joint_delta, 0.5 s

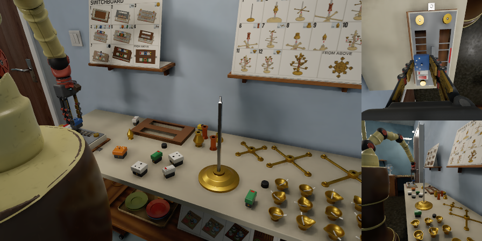R joints -31 41 32 70 0 36 -49, 598 336 114, 0 0 -100, -98 18 0, 44. Torso joints 342. Base. Camera -246 -476 593, 85 28 -45, 28 -96 -5

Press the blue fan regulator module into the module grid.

R501518503491500488499491 B500500500
